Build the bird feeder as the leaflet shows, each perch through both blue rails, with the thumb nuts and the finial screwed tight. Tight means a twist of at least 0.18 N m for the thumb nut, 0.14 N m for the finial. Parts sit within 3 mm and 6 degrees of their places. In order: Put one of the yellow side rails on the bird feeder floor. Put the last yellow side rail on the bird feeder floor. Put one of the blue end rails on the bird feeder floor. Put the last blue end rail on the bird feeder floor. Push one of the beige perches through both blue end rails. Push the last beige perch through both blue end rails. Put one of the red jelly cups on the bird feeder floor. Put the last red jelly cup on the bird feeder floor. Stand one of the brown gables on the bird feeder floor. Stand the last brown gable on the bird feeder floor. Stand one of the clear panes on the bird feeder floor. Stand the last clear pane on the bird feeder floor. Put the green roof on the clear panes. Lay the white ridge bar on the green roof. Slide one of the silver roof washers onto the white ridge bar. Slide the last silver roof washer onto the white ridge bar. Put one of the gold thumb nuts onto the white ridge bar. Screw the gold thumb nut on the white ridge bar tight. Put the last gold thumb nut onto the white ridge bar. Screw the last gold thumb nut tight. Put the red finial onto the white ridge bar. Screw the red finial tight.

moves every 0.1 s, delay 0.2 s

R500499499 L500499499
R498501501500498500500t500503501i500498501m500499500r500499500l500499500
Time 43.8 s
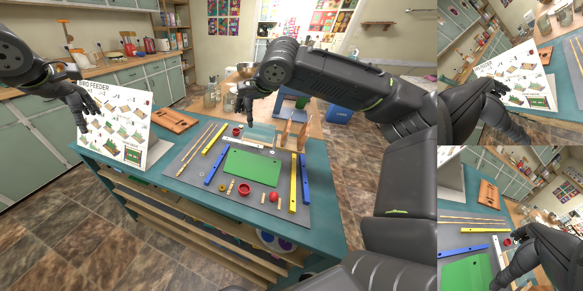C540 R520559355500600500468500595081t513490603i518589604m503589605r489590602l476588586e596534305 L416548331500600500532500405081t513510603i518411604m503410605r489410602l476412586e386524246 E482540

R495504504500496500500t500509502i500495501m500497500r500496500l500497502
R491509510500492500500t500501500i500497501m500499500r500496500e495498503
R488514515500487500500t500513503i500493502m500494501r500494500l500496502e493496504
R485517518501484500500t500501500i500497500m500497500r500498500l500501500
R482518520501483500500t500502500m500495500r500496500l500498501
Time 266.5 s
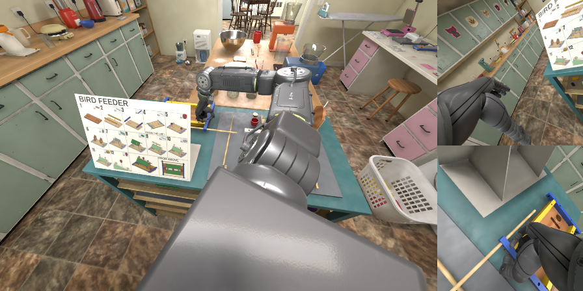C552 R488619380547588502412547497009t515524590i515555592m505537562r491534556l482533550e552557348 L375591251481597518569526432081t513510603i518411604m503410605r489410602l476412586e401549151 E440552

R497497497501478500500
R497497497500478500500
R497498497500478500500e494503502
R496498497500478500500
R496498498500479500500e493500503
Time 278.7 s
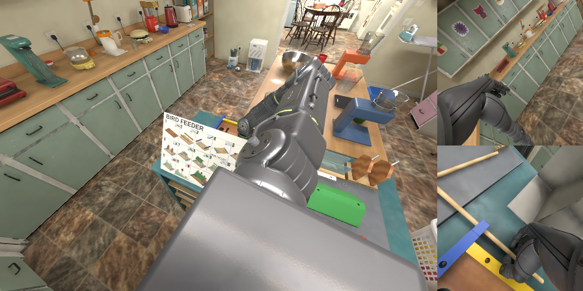C552 R534663367520588542462547420008t515525590i515554592m505537562r491534556l482533550e561551343 L375591252481597518569526432081t513510603i518411604m503410605r489410602l476412586e401549151 E440552

Ri501495500
Rt500501500i500495500
Rt500498500i500499499
Rt500502499i500498498m500500499r500500499l500500499
Rt501504498i501497497m500500497r500500497l500500498
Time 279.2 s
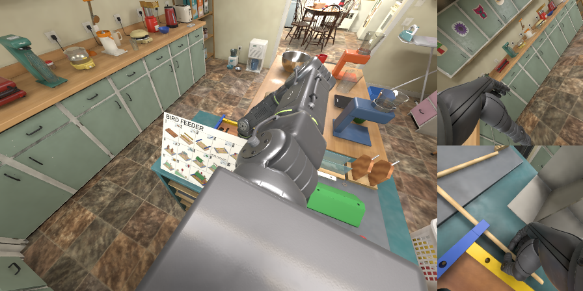C552 R534663367520588542462547420000t515529590i516546592m505537562r491534556l482533550e561551343 L375591252481597518569526432081t513510603i518411604m503410605r489410602l476412586e401549151 E440552

Rt500504498
Rt500504498i500496499m500500497l501500498
Rm500500497r500500498l501500498
Rr500500498
Ri501496498m500500497r500500498l500500498
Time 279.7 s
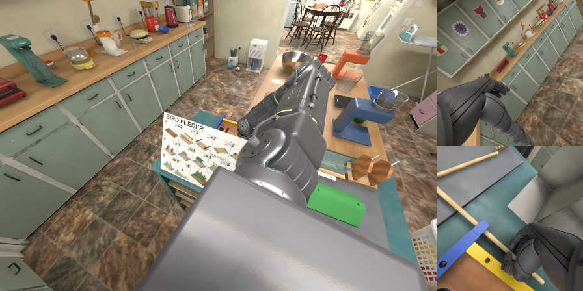C552 R534663367520588542462547420000t515530590i516546591m505537559r492534553l482533548e561551343 L375591252481597518569526432081t513510603i518411604m503410605r489410602l476412586e401549151 E440552

Rr500500498l500500498
hold
hold
hold
Rt500504498m500501499r500501499l500501499
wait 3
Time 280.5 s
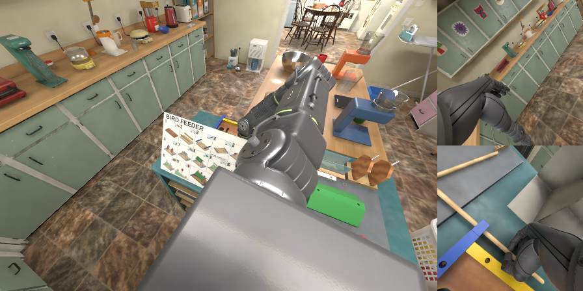C552 R534663367520588542462547420000t515530590i516545592m505538554r492534549l482534544e561551343 L375591252481597518569526432081t513510603i518411604m503410605r489410602l476412586e401549151 E440552

Rr500501499
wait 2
R498499500
R495499501
R491499503
R488499505
R486498507
R485499507501500500500
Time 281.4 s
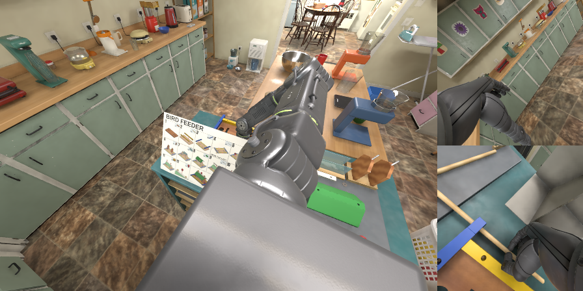C552 R532663368520588542462547420000t515530590i516545592m505538554r492535548l482534544e561552344 L375591252481597518569526432081t513510603i518411604m503410605r489410602l476412586e401549152 E440552

R485499507
R486500506
R486499506
R486499506
R486498506
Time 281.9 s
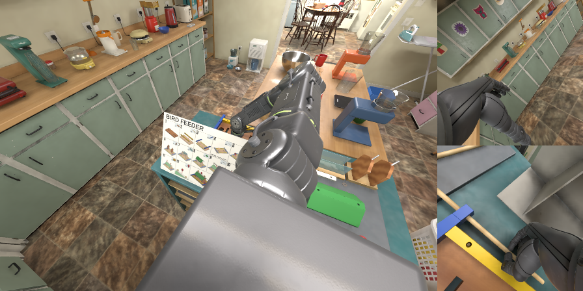C552 R526663371520588543462547420000t515530590i516545592m505538554r492535548l482534544e558554345 L375591252481597518569526432081t513510603i518411604m503410605r489410602l476412586e401549151 E440552

R486498506
R485498505
R485498505
R485499506
R484500506500501500500
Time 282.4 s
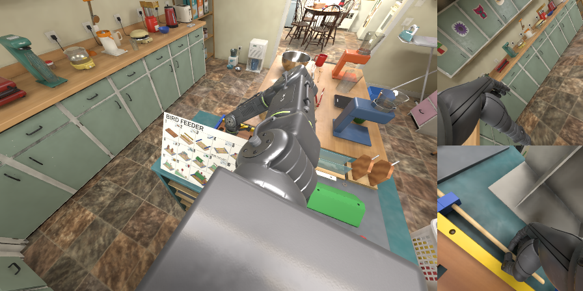C552 R519663374520588543462547420000t515530590i516545592m505538554r492535548l482534544e555557346 L375591252481597518569526432081t513510603i518411604m503410605r489410602l476412586e401549151 E440552

R485499507
R485499507
R488499506501500500500
R491499504
R495499502
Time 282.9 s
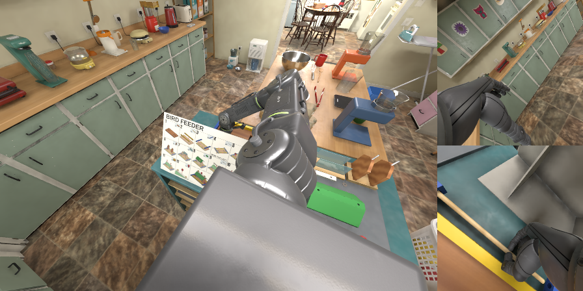C552 R512663378521588542461547421000t515530590i516545592m505538554r492535548l482534544e551560348 L375591251481597518569526432081t513510603i518411604m503410605r489410602l476412586e401549151 E440552

hold
R500499499
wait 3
Rt501504499
hold
hold
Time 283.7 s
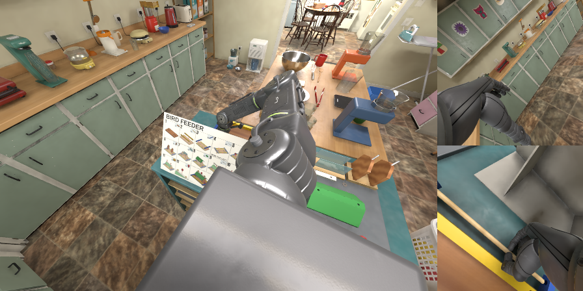C552 R510663379521588543462548421000t515530590i516545592m505538554r492535548l482534544e550561348 L375591251481597518569526432081t513510603i518411604m503410605r489410602l476412586e401549151 E440552

R499499499
R498500499
R497500499
R498501499
hold
hold
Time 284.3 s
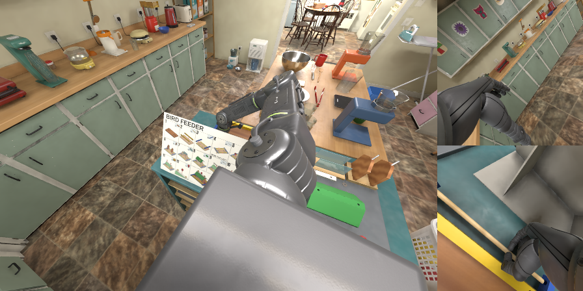C552 R510663379521588543462548421000t515530590i516545592m505538554r492535548l482534544e549562348 L375591251481597518569526432081t513510603i518411604m503410605r489410602l476412586e401549151 E440552

hold
R500499499
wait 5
R499499499
R498499500
hold
R498499501
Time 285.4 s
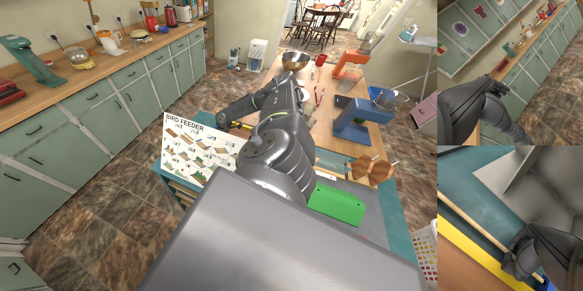C552 R509663379521588543462548421000t515530590i516545592m505538554r492535548l482534544e549562348 L375591251481597518569526432081t513510603i518411604m503410605r489410602l476412586e401549151 E440552

R498498500
R497498500
R498499500
R498499501
hold
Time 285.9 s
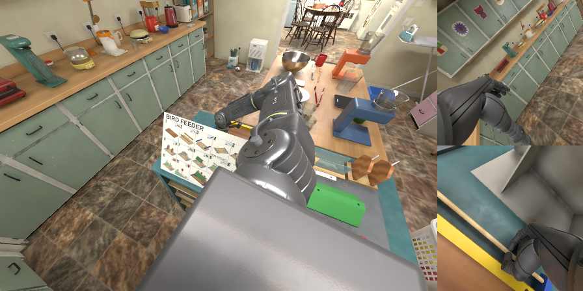C552 R508663379520588543462548421000t515530590i516545592m505538554r492535548l482534544e548563348 L375591251481597518569526432081t513510603i518411604m503410605r489410602l476412586e401549151 E440552

R499499500
hold
Rt501505498i500497499
hold
hold
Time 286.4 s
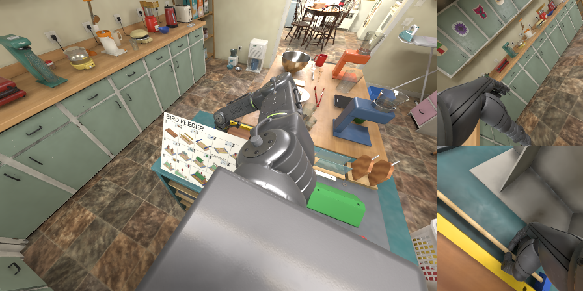C552 R507663380521588543462548421000t515530590i516545592m505538554r492535548l482534544e548563349 L375591251481597518569526432081t513510603i518411604m503410605r489410602l476412586e401549151 E440552

hold
R500499499
R499499500
R497499501
R496500501
R495500501
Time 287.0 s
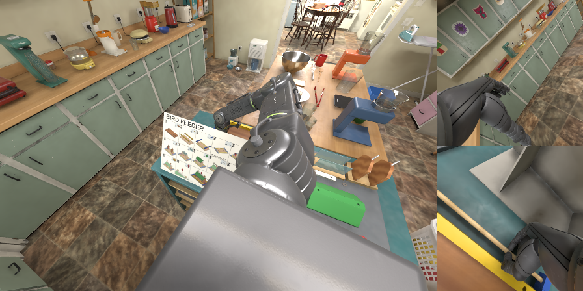C552 R507663380521588543462548421000t515530590i516546592m506538554r492535548l482534544e548563349 L375591251481597518569526432081t513510603i518411604m503410605r489410602l476412586e401549151 E440552

R495500501
R495500501
R495499502
R495499502
R495499502
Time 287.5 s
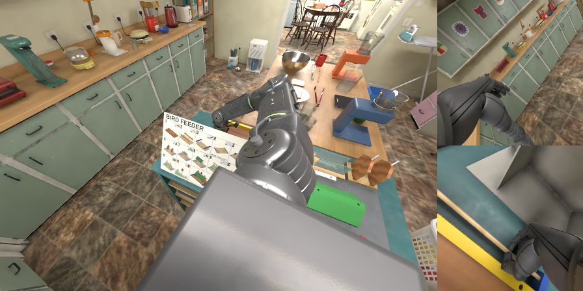C552 R505663381521588543462548421000t515530590i516545592m506538554r492535548l482534544e546564349 L375591252481597518569526432081t513510603i518411604m503410605r489410602l476412586e401549151 E440552

R495500501
R496500501
hold
hold
hold
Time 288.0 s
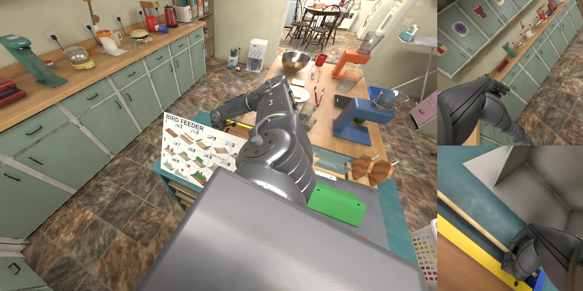C552 R503663382521588543462548421000t515530590i516545592m506538554r492535548l482534544e544565349 L375591252481597518569526432081t513510603i518411604m503410605r489410602l476412586e401549151 E440552

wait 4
R500500499
R499500499
hold
Rt500503498
R500499499t500501500i500499500
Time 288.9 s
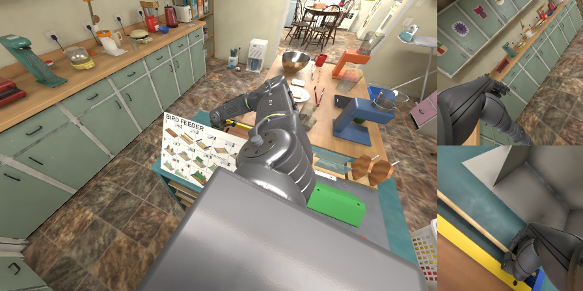C552 R502663382521588543462548421000t515530590i516545592m506538554r492535548l482534544e544565349 L375591252481597518569526432081t513510603i518411604m503410605r489410602l476412586e401549151 E440552

Rt500499500i500501500
Rt500499500i500502500
Rt500498500i500502500
Rt500497500i499503500
Rt500494501i499507500m500500501r500500501l500500501
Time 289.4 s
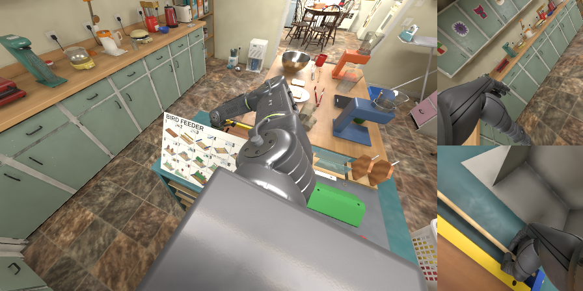C552 R502663382521588543462548421001t515529590i516546592m506538554r492535548l482534544e544565349 L375591252481597518569526432081t513510603i518411604m503410605r489410602l476412586e401549151 E440552

Rt499494500i499507499m500499504r500498502l500498502
Rt499497500m500499506r500499505l500499505
Rt499500500m500499506
Rt500501500r500500503
Rm500500502r500500502
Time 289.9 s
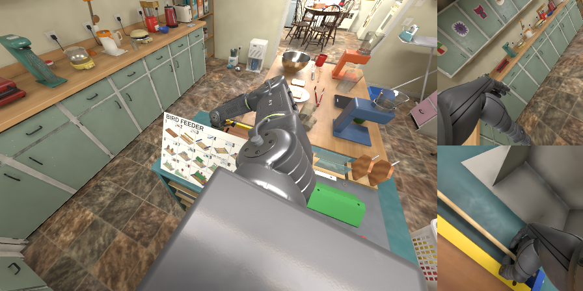C552 R502663382521588543462548421010t515523591i515554592m506537558r492534551l482533546e544565349 L375591251481597518569526432081t513510603i518411604m503410605r489410602l476412586e401549151 E440552

Rr500500502l501500501
Rm500500501
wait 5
R501498499
R501496499
R501493499
R500491499
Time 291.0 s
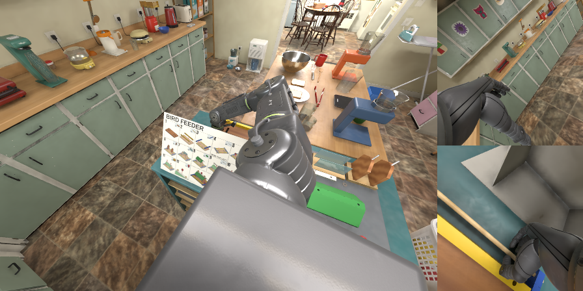C552 R502663382521588543462548421009t514524591i515555591m506536562r492534555l483533550e544565349 L375591251481597518569526432081t513510603i518411604m503410605r489410602l476412586e401549151 E440552

R500490499
R500491498
R500491498
R500490498500501500500
R501487498499505501500
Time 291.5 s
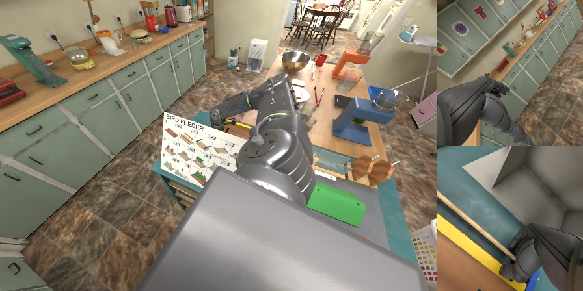C552 R502660382520588543462548421009t514524591i514555591m506536562r492534555l483533550e545564349 L375591251481597518569526432081t513510603i518411604m503410605r489410602l476412586e401549151 E440552

R503484497499510501500
R506481496498514501500
R508480497498515501500
R509480497498515501500
R509481497498515501500
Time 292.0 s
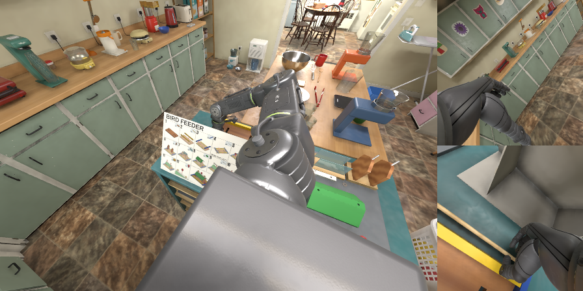C552 R503654381524589540453546425009t514524591i514555591m506536562r492534555l483533550e549560348 L375591251481597518569526432081t513510603i518411604m503410605r489410602l476412586e401549151 E440552

R507485497499513501500
R505489497499510501500
hold
hold
hold
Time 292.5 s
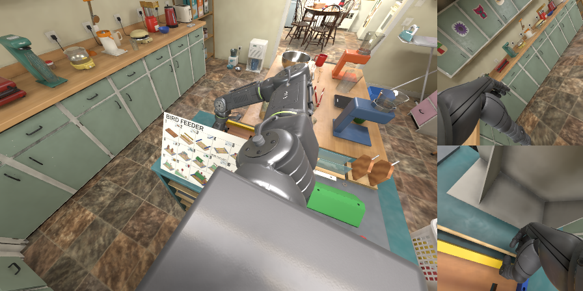C552 R506647380530590532438544435009t514524591i514555591m506536562r492534555l483533550e554555347 L375591251481597518569526432081t513510603i518411604m503410605r489410602l476412586e401549151 E440552

hold
hold
R506498496500503500500
R511498493499506501500
R519498489499511503500
R525499486498514504500
